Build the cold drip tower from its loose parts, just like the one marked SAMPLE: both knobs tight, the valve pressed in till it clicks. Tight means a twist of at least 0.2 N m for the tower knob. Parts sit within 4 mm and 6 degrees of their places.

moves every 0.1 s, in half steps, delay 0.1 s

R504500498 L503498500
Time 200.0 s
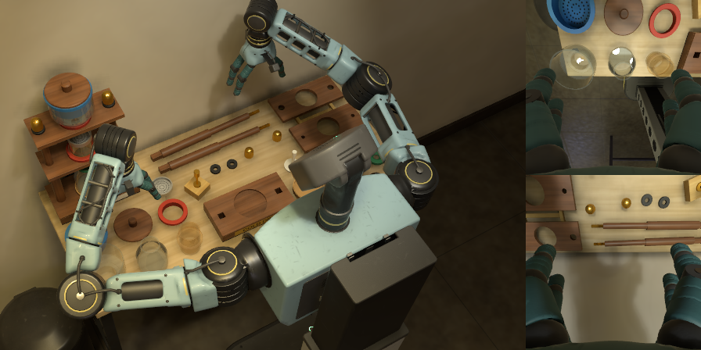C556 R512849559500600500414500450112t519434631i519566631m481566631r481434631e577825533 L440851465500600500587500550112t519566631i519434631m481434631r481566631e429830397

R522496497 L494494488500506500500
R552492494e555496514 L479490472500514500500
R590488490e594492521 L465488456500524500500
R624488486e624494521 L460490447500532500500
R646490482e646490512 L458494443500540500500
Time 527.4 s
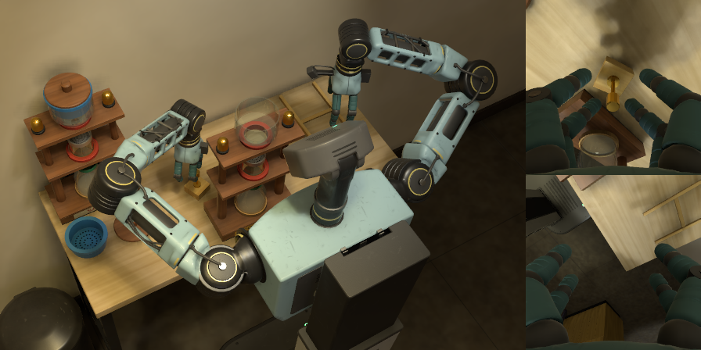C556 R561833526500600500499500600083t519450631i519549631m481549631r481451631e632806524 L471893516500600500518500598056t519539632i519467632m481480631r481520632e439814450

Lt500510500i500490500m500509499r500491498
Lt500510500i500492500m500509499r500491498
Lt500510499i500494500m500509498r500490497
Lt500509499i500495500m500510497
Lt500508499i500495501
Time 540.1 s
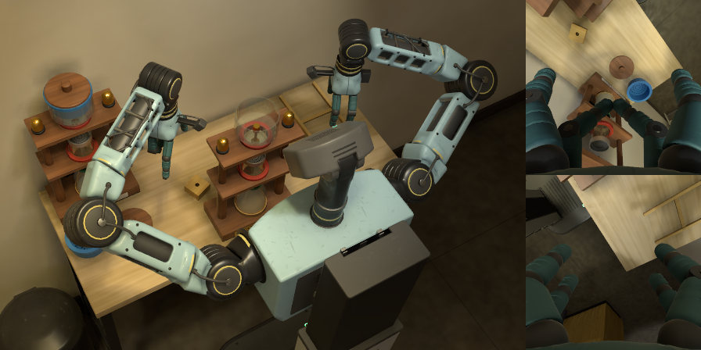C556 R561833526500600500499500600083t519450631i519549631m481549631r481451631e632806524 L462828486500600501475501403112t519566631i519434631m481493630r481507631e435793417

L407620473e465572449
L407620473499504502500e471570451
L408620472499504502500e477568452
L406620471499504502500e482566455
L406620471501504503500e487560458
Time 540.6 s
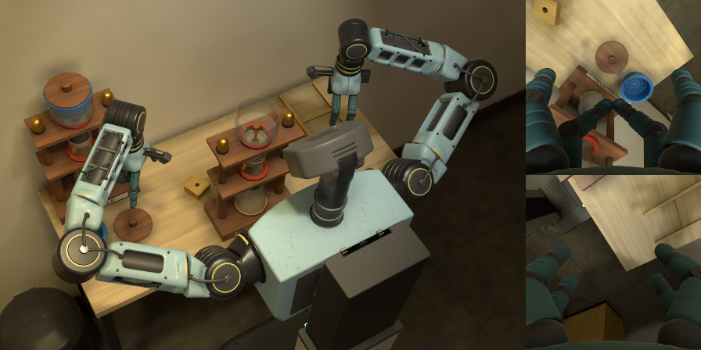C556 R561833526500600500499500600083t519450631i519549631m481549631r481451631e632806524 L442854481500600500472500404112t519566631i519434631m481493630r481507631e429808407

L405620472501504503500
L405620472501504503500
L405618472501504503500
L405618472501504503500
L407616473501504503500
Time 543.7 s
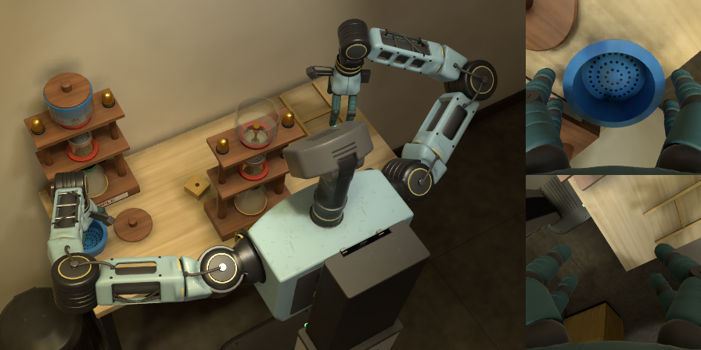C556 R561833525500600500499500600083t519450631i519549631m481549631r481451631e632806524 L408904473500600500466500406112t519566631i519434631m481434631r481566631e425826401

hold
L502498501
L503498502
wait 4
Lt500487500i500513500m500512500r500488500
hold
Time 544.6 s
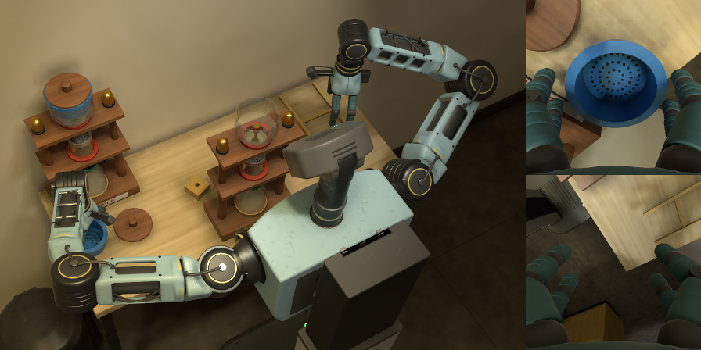C556 R561833525500600500499500600083t519450631i519549631m481549631r481451631e632806524 L409904473500600500466500406112t519566631i519434631m481434631r481566631e425826402

Lt500489500i500511500m500511500r500489500
Lt500504500m500498500r500497500
Lt500496501i500506501m500506501r500496501
Lt500486501i500518502m500519502r500484502
Lt500478501i500530501m500531501r500471501
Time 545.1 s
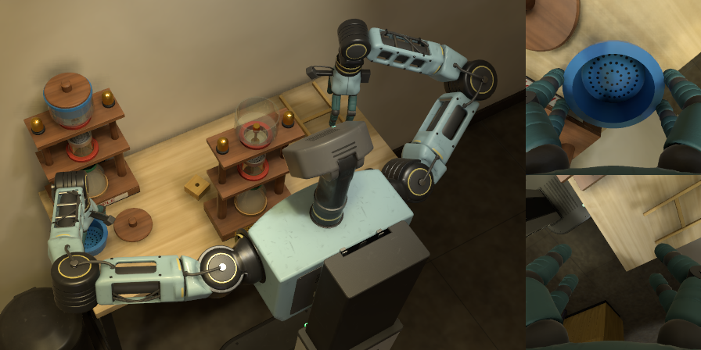C556 R561833525500600500499500600083t519450631i519549631m481549631r481451631e632806524 L409904473500600500466500406095t519556631i519445631m481443631r481556631e425826402

Lt500478501i500534500m500533501r500468501
hold
Li500533500
L501486498i500531500m500531500
L501462498
L505428499i500532499m500532500r500469500
L511396502
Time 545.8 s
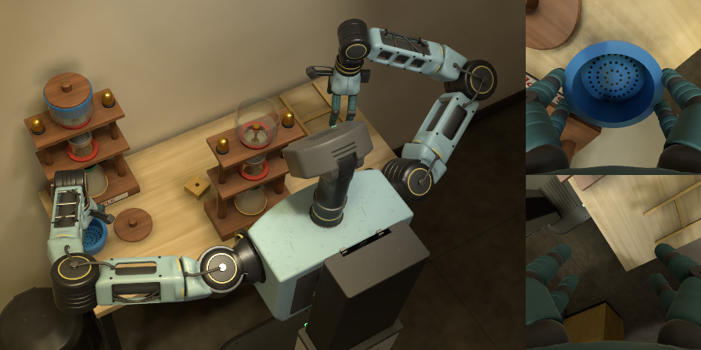C556 R561833526500600500499500600083t519450631i519549631m481549631r481451631e632806524 L409902473500600500466500406091t519554631i519446631m481445632r481554632e425826401

L528376507500504500500
L550370513498512499500
L571374518498520499500
L583378521498522499500i500531500m500531500
L589380522498524499500
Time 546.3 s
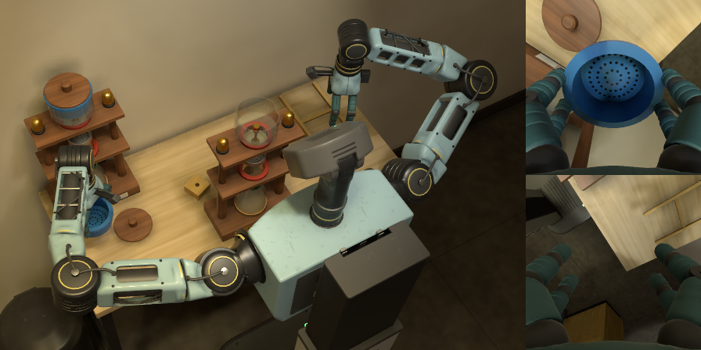C556 R561833525500600500499500600083t519450631i519549631m481549631r481451631e632806524 L416879475500600501460501408091t520554631i519446631m481445632r481554632e426822399

L591382523500524500500
L593382524500524500500e505450535
L593382524500524500500
L593382524498524499500
L594382522498522499500
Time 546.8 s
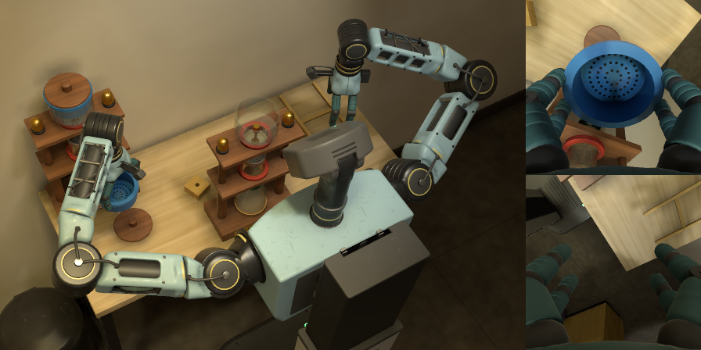C556 R561833525500600500499500600083t519450631i519549631m481549631r481451631e632806524 L433856480499600501447500415091t520553631i519446631m481445632r481554632e427815403

L594382522498522499500
L594382522498524499500e523434555
L595382523499524497500e531430558
L594382525499524497500e537428556
L594382525501524498500t498480501i501531500m501531500r501470500
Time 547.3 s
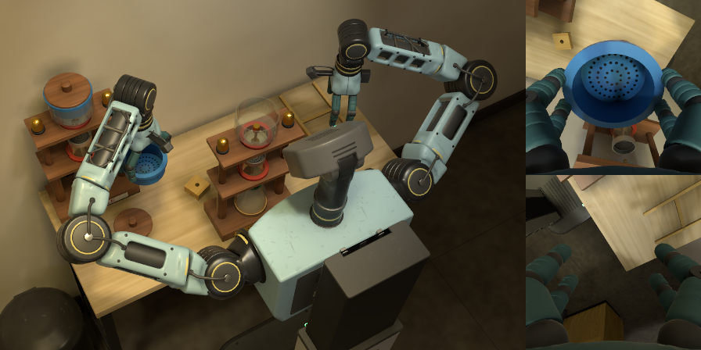C556 R561833526500600500499500600083t519450631i519549631m481549631r481451631e632806524 L451834485499600500434500424091t520553631i519446631m481445632r481554632e430803413

L593382524500522500500
L594384522500524500500
L595386523500524500500e566428557
L601390524501528498500e576426552
L608398526501532498500e584430554
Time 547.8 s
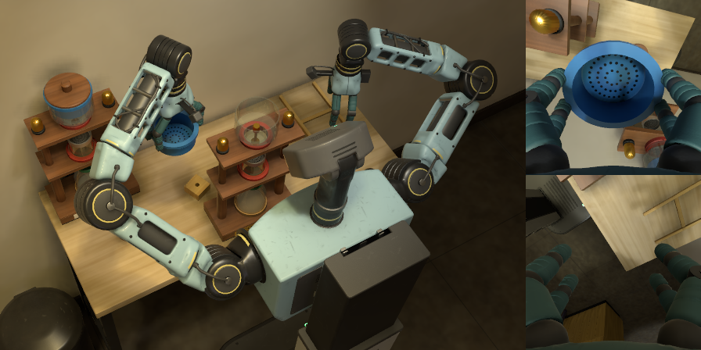C556 R561833526500600500499500600083t519450631i519549631m481549631r481451631e632806524 L466813489499600500425499434091t519553631i519446631m481445632r481554632e440789425

L617412529501534498500e586442559
L625432531500532500500e587454565
L633456534500530500500e587464565
L639480535500528500500e586474564
L636500533501526498500e579484560
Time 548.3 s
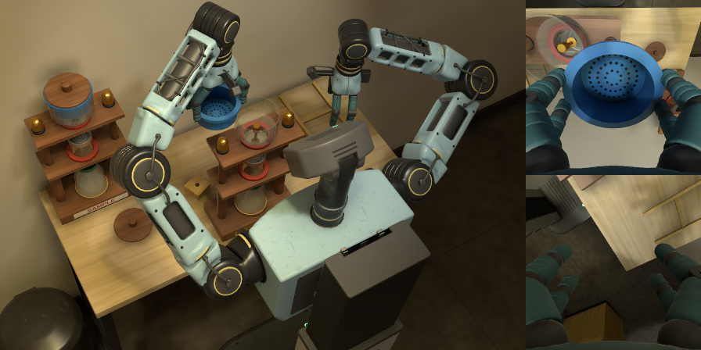C556 R561833526500600500499500600083t519450631i519549631m481549631r481451631e632806524 L491796496499600499412499453091t519553631i519446631m481445632r481554632e456778436

L622516529501524498500e568494551
L592520521501520498500
L556516512
hold
hold
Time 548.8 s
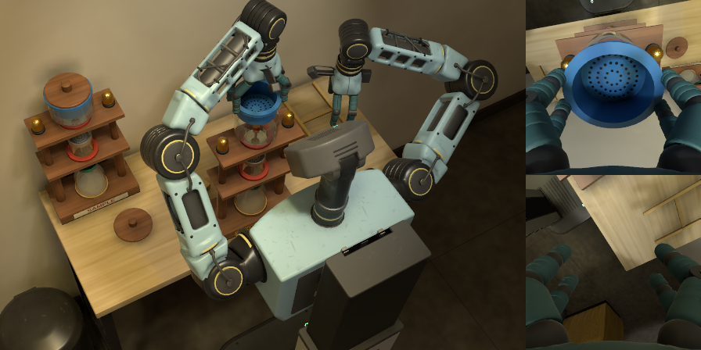C556 R561834526500600500499500600083t519450631i519549631m481549631r481451631e632806524 L510798501499600499406499465091t519553631i519446631m481445632r481554632e469776446

Lt499479501i501531500m501531501r501470501
Li501531500m501531501r501470501
Li501531500m501531501r501470501
Li501531500m501532500r501470500
Li501532500m501532500r501470500
L496500495i501532500m501532500r501469500
Li501532500m501532500r501469500
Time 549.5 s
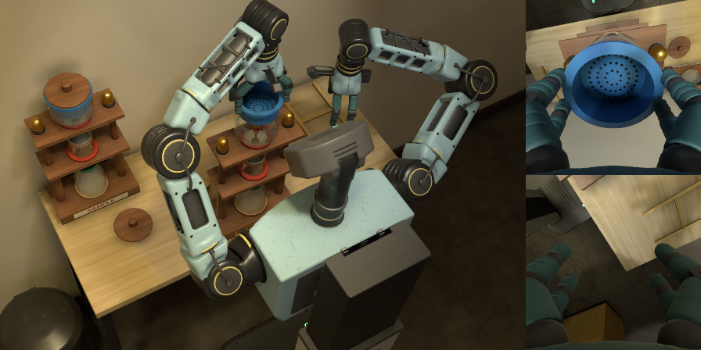C556 R561833526500600500499500600083t519450631i519549631m481549631r481451631e632806524 L511799501500600499406499466091t519553631i519446631m481445632r481554632e469776446

Li501531500m501532500r501470500
Li501531500m501532500r501470500
Li501531500m501532500r501470500
Li501532500m501532500r501470500
Li501532500m501532500r501470500
Li501531500m501532500r501470500
L499504495503500499500i501531500m501532500r501470500
L500508493504500500500i501531500m501532500r501470500
L500514493i501531500m501532500r501470500
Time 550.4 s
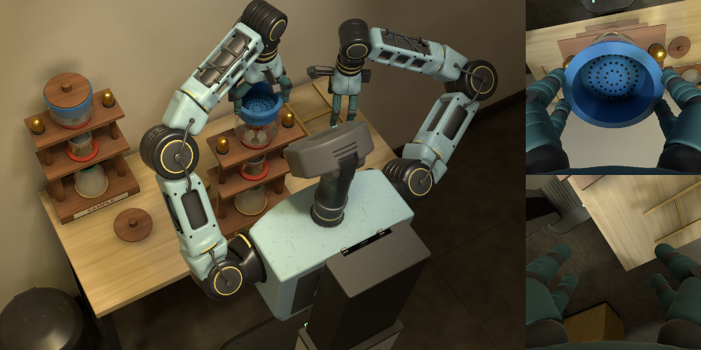C556 R561833526500600500499500600083t519450631i519549631m481549631r481451631e632806524 L511799501500600500406500466091t519553631i519446631m481445632r481554632e469776446

L499516495i501531500m501532500r501470500
L499518497i501531500m502532500r502470500
L499520497i502531500m502532500r502470500
L499524497i502531500m502532500r502470500
L500530496i502531500m502532500r502470500
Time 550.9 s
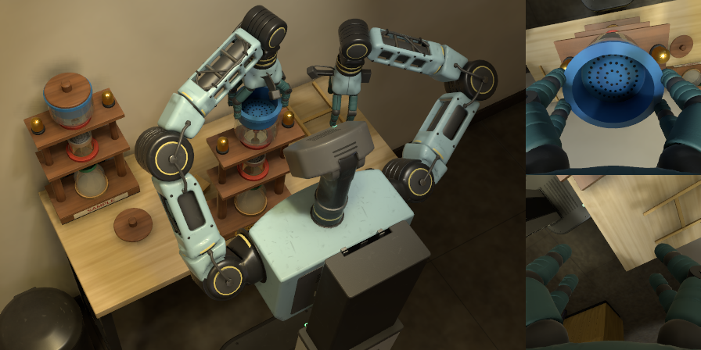C556 R561833526500600500499500600083t519450631i519549631m481549631r481451631e632806524 L511803501499600501406500466091t519553631i519446631m481445632r481554632e466777445

L500534496i502531500m502532500r502470500
L498534496i502531500m502532500r502470500
L499530497i502531500m502532500r502470500e489504498
L499524497i502531500m502532500r502470500
Li502531500m502532500r502470500
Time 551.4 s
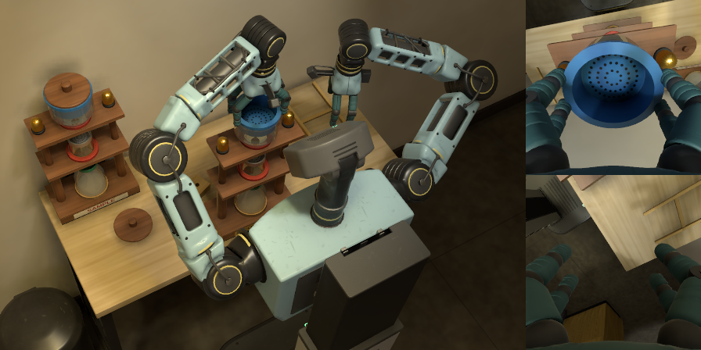C556 R561833526500600500499500600083t519450631i519549631m481549631r481451631e632806524 L511810501500600501406500466091t519553631i519446631m481445632r481554632e464778445

Li502531500m502532500r502470500
L498502496i502531500m502532500r502470500
Li502531500m502532500r502470500
Li502531500m502532500r502470500
Li502531500m502532500r502470500
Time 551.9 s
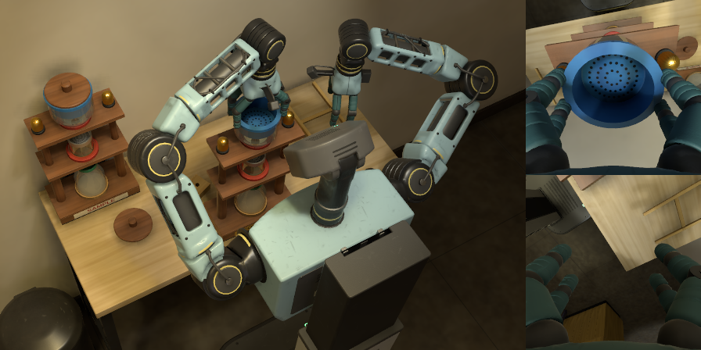C556 R561833526500600500499500600083t519450631i519549631m481549631r481451631e632806524 L511811501500600501406500466091t519553631i519446631m481445632r481554632e463778445

Lt499484501i501523501m501524501r501477501
Lt500495501i500508501m500508501r500492501
Lt500501500i500499500m500499500r500501500
Lt500503500i500497500m500497500r500503500
Lt500505500i500495500m500496500r500505500
Lt499511500i500490500m500491500r500510500
hold
Lt499505500i500495500m500496500r500504500
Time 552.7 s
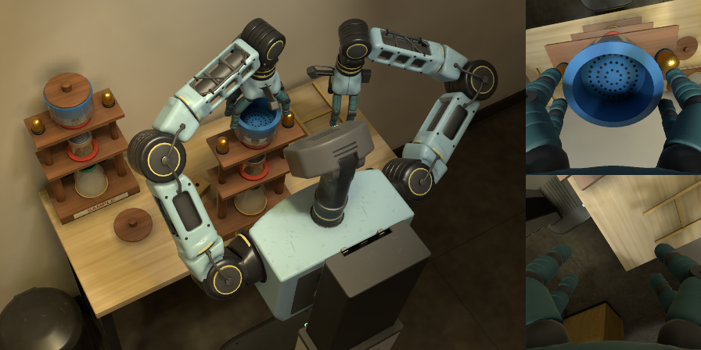C556 R561833526500600500499500600083t519450631i519549631m481549631r481451631e632806524 L511811501500600501406500466110t519563631i519438631m481437631r481563632e463778445

hold
Lt500499500
L499496497r500500499
L499478497
L496454495
L476434490500498500500
L448426481500496500500e498490480
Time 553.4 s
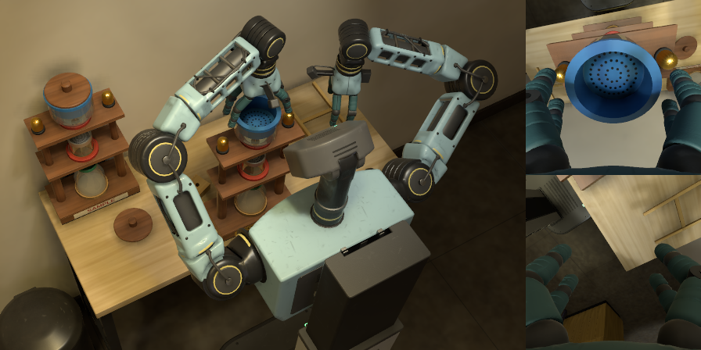C556 R561833526500600500499500600083t519450631i519549631m481549631r481451631e632806524 L511808501500600501406500466112t518565631i519435631m481435631r481565631e464778445

L410444471500490500500e470498464
L380468464500486500500e444508449
L362492459500482500500e426520441
L353508458500482500500e421528438
L352520456499482502500e421536438
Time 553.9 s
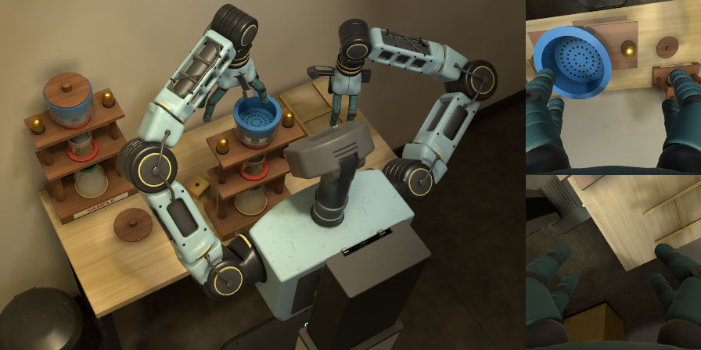C556 R561833526500600500499500600083t519450631i519549631m481549631r481451631e632806524 L497799497500600501408501461112t518565631i519435631m481435631r481565631e457778438

L354534457499484502500e429536431
L362552459499484502500e435538425
L372572462499484502500e438544427
L388596465497486501500e439554434
L406614471497488501500e442562441
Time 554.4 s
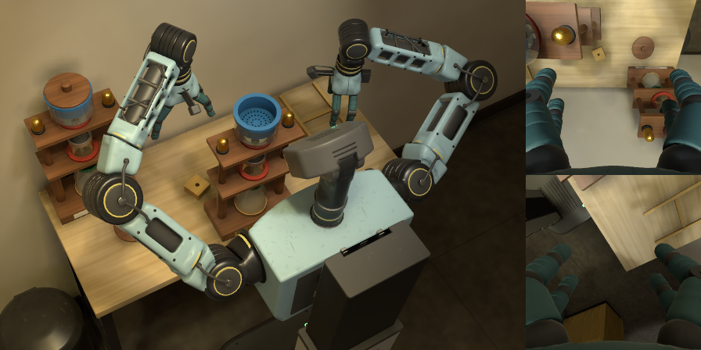C556 R561833526500600500499500600083t519450631i519549631m481549631r481451631e632807524 L467806489500600502413501450112t518565631i519435631m481435631r481565631e443785424

L428630477499490502500e449566449
L446640482499492502500e456566456
L460646486500492500500e461566463
L468648488500494500500e465564468
L472650488500494500500e470562471
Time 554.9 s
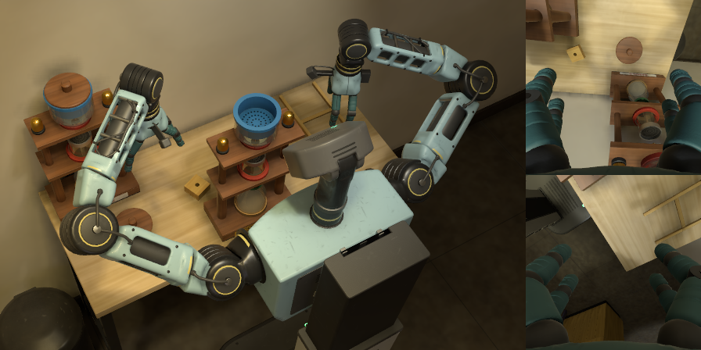C556 R561833526500600500499500600083t519450631i519549631m481549631r481451631e632807524 L452831485500600501417500444112t518565631i519435631m481435631r481565631e433798414

L472650488500494500500e475562476
L474650489500492500500e477564480
L475650488500492500500e481560484
L475650488
L475650488500494500500
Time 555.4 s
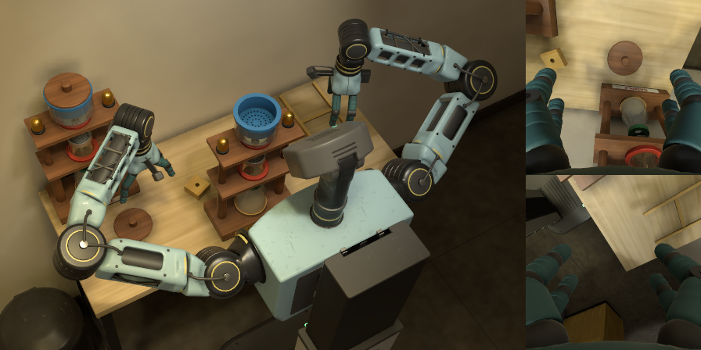C556 R561833526500600500499500600083t519450631i519549631m481549631r481451631e632806524 L446860483500600500420500440112t518565631i519435631m481435631r481565631e428810409

L474648489502494501500
L474646489502494501500
L476634490502494501500
L480612491502494501500
L486576492
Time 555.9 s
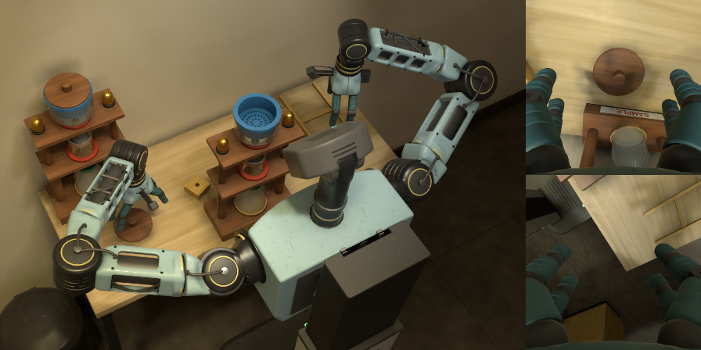C556 R561833526500600500499500600083t519450631i519549631m481549631r481451631e632806524 L441889482500600500422500437112t518565631i519435631m481435631r481565631e425820408

hold
hold
hold
L500500500
hold
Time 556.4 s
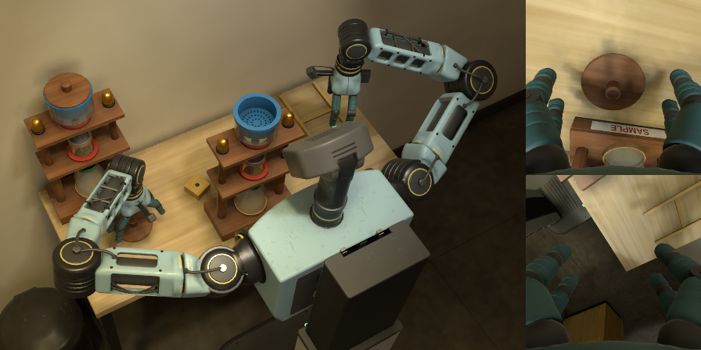C556 R561833525500600500499500600083t519450631i519549631m481549631r481451631e632806524 L439899481500600501424501436112t518565631i519435631m481435631r481565631e425823408

Lt500494500i500506500m500506500r500493500
Lt500488500i500512500m500512500r500487500
Lt500489500i500512500m500511500r500488500
Lt500489500i500511500m500510500r500488500
Lt500489500i500511500m500510500r500488500
Lt500489500i500511500m500510500r500488500
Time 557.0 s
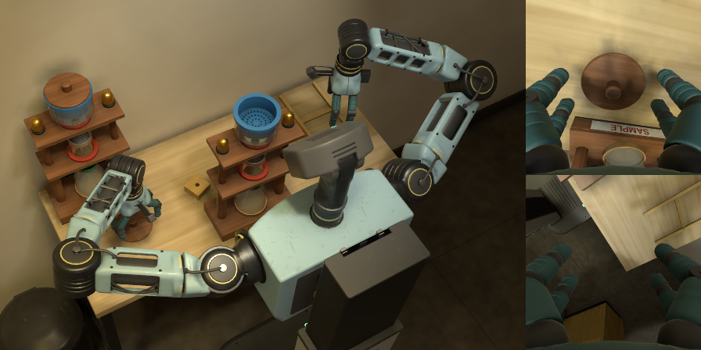C556 R561833526500600500499500600083t519450631i519549631m481549631r481451631e632806524 L439899481500600501424501436085t518550631i519449631m481448632r481550631e425823408

Lt500489500i500511500m500510500r500488500
Lt500489500i500511500m500510500r500488500
Lt500489500i500511500m500510500r500488500
Lt500488500i500511500m500511500r500488500
Lt500495500i500511500m500511500r500495500
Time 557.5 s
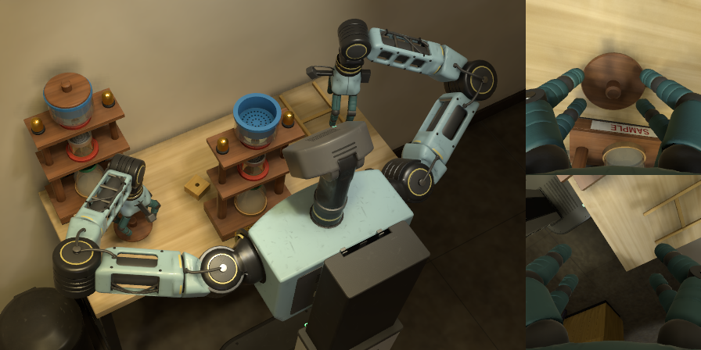C556 R561833526500600500499500600083t519450631i519549631m481549631r481451631e632806524 L439899481500600501424501436052t519533631i519465631m481463632r481533631e425823408

Lt500495500i500505500m500506500r500495500
Li500505500m500506500
Lt500496499i500504499m500504499r500495499
L501502498t500499500i500502500r500499500
L499516502i500501500
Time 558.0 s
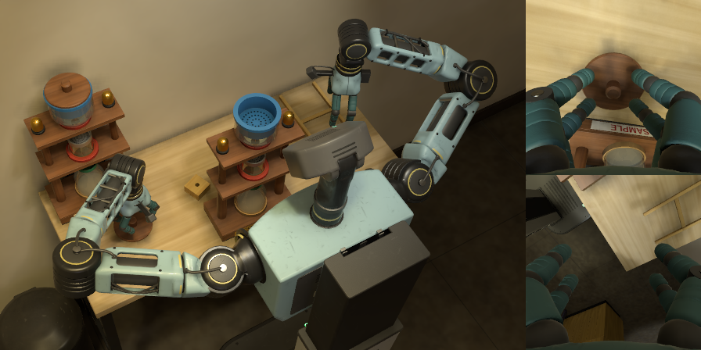C556 R561833526500600500499500600083t519450631i519549631m481549631r481451631e632806524 L439899481500600501424501436035t519525631i519474631m481472631r481525631e425823408

L497532505497500501500t500501500m500501500
L497546505
L500550504e497520517
L500538500
hold
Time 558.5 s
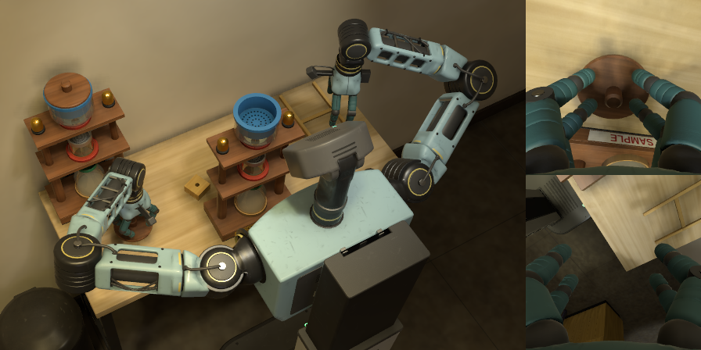C556 R561833526500600500499500600083t519450631i519549631m481549631r481451631e632806524 L439906482500600499424500435036t519526631i519474631m481474631r481526631e425824411

hold
hold
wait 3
L503500499
hold
L502498501
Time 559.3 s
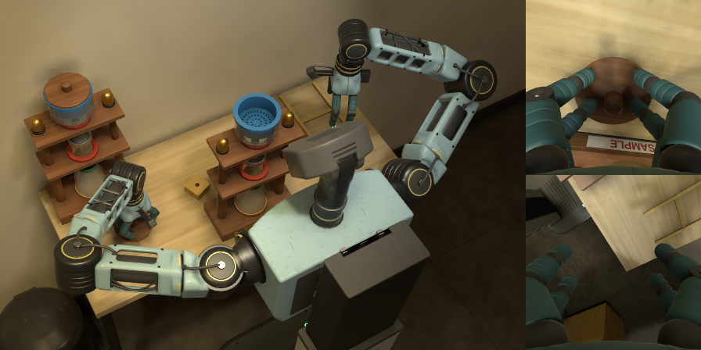C556 R561833526500600500499500600083t519450631i519549631m481549631r481451631e632807524 L439908482500600500424500435036t519526631i519474631m481474631r481526631e425826412

L502498501
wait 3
Lt500495500i500506500m500505500r500495500
hold
Lt500495500i500506500m500505500r500494500
Lt500495500i500506500m500505500r500494500
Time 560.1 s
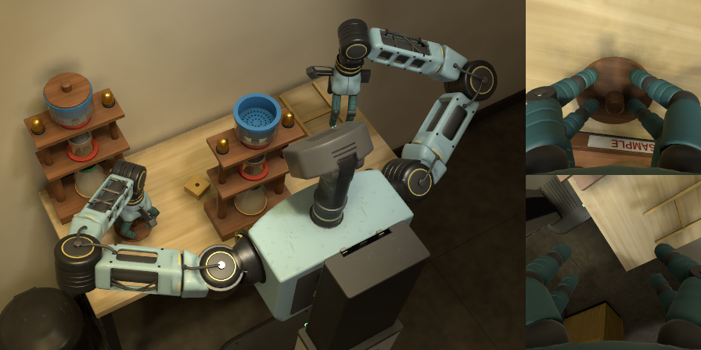C556 R561833526500600500499500600083t519450631i519549631m481549631r481451631e632807524 L439908482500600500424500436029t519522631i519478631m481477631r481523631e425826412

Lt500495500i500506500m500505500r500495500
Lt500495500i500506500m500505500r500494500
Lt500495500i500506500m500505500r500494500
Lt500495500i500506500m500501500r500499500
Lt500495500i500506500m500500499r500500499
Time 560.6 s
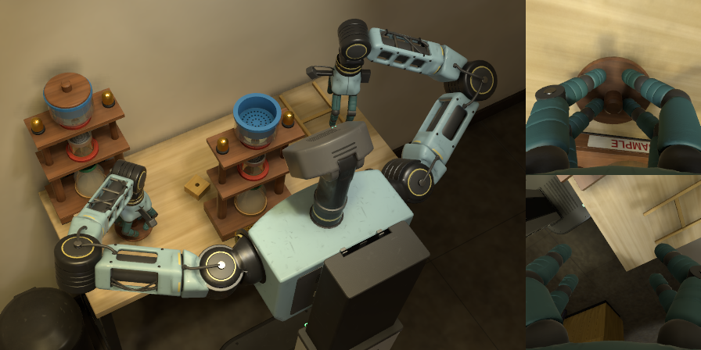C556 R561833526500600500499500600083t519450631i519549631m481549631r481451631e632807524 L439908482500600500424500436015t519516631i519485631m481482631r481517632e425826412

Lt500495500i500506500
Lt500495500i500506500
Lt500495500
Lt500498500i500502499r500498499
Lt500495497i500509495m500509497r500489496
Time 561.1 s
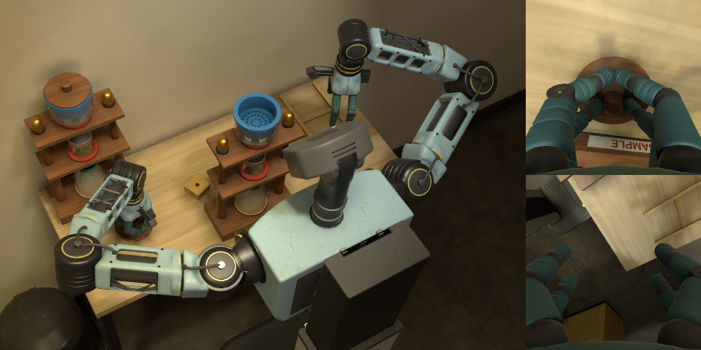C556 R561833526500600500499500600083t519450631i519549631m481549631r481451631e632807524 L439908482500600500424500436000t519508631i519494632m481482631r481518631e425826412

Lt500488493i500521488m500521492r500478491
Lt500481488i500530479m500531484r500469483
Lt500480488i500531478m500533482r500468482
Li500530478m500532482
Lt500482489
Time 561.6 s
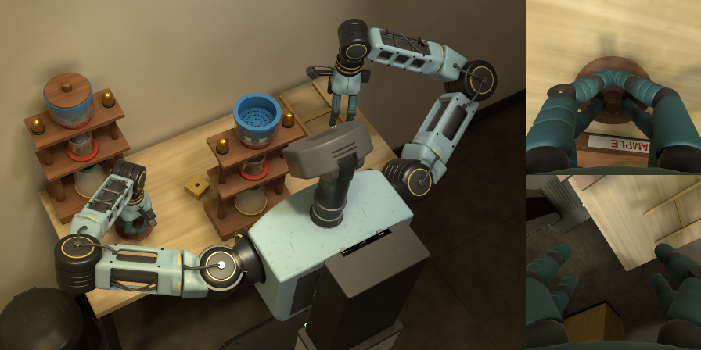C556 R561833526500600500499500600083t519450631i519549631m481549631r481451631e632807524 L439908482500600500424500436000t519506630i519496630m481484630r481515630e425826412

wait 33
L501486498
L501460498
L502426497
L505394496
L508372491500502500500
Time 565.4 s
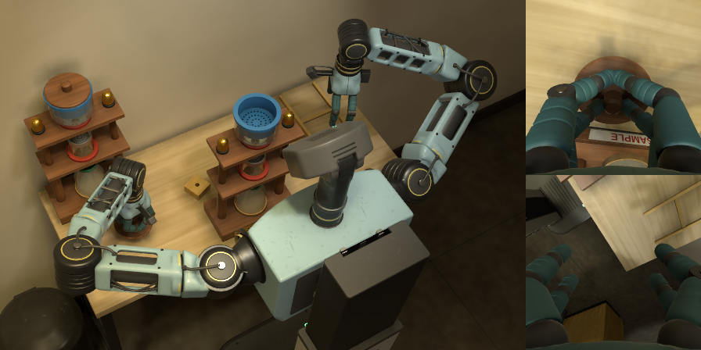C556 R561833526500600500499500600083t519450631i519549631m481549631r481451631e632807524 L439903482500600500424500436000t519505629i519496630m481484630r481515630e425825411

L512358484500508500500
L518354478500512500500e507466472
L521352475498514499500
L528352484498514499500
L534354497498514499500
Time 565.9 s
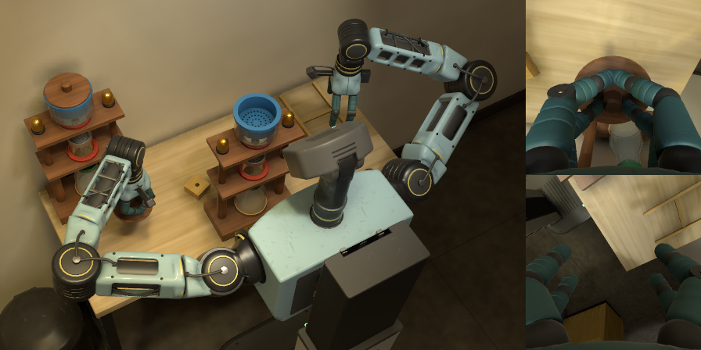C556 R561833525500600500499500600083t519450631i519549631m481549631r481451631e632807524 L441877480499600501421500439000t519505629i519496630m481484630r481515630e426820404

L545358515498516499500
L552364530498520499500e513434556
L559370546498522499500e520426572
L563374558498522499500
L569380561500522500500
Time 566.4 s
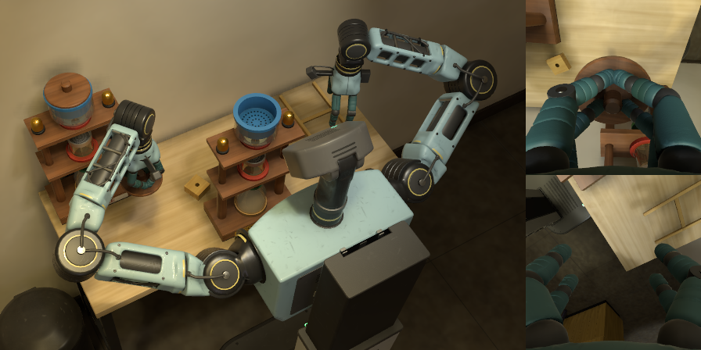C556 R561833526500600500499500600083t519450631i519549631m481549631r481451631e632806524 L449850483500600500414500448000t519505629i519496630m481484630r481515630e428809410

L574380559500524500500
L579382551500524500500
L583380539501524498500e554434571
L587380525501522498500e558434559
L590380509503522499500e565428540
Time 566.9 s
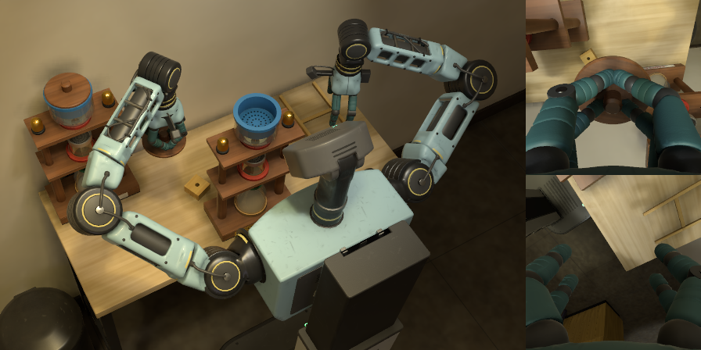C556 R561833526500600500499500600083t519450631i519549631m481549631r481451631e632806524 L462827494500600499408499462000t519505629i519496630m481484630r481515630e436796427

L593380492503522499500e568428526
L595384479503524499500e570432520
L605394475500526500500e569440521
L614410479500528500500e572448528
L626436490500528500500e574456536
